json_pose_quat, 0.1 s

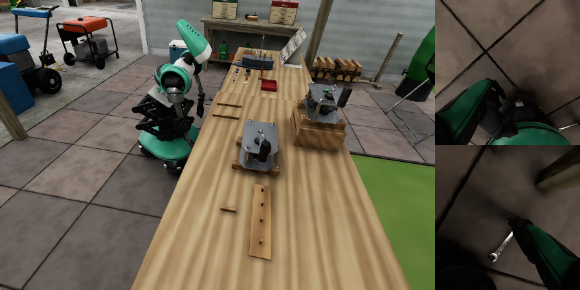R 264 -227 67, -70 3 -71, 69 -17 -70, 28, tips 55 104 74, 26 141 100, 4 153 100, -17 145 97, -40 123 85. L 178 376 271, 0 -88 -47, 0 -47 88, 21, tips 17 -22 107, 17 -72 108, 6 -44 74, -10 -40 66, -22 -39 59. Base. Camera 644 -1504 1447, -11 78 -62, 98 18 5
{"right": {"position": [0.264, -0.227, 0.067], "rotation": [0.258, -0.711, -0.591, 0.281], "gripper": 0.028, "thumb": [0.055, 0.104, 0.074], "index": [0.026, 0.141, 0.100], "middle": [0.004, 0.153, 0.100], "ring": [-0.017, 0.145, 0.097], "little": [-0.040, 0.123, 0.085]}, "left": {"position": [0.178, 0.376, 0.271], "rotation": [0.514, 0.858, 0.001, 0.001], "gripper": 0.021, "thumb": [0.017, -0.022, 0.107], "index": [0.017, -0.072, 0.108], "middle": [0.006, -0.044, 0.074], "ring": [-0.010, -0.040, 0.066], "little": [-0.022, -0.039, 0.059]}, "base": [0.000, 0.000, 0.000]}

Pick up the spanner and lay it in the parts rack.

{"right": {"position": [0.265, -0.227, 0.067], "rotation": [0.263, -0.708, -0.590, 0.285], "gripper": 0.030, "index": [0.027, 0.143, 0.097], "middle": [0.005, 0.156, 0.094]}, "left": {"position": [0.179, 0.376, 0.271], "index": [0.016, -0.072, 0.108], "little": [-0.021, -0.039, 0.059]}}
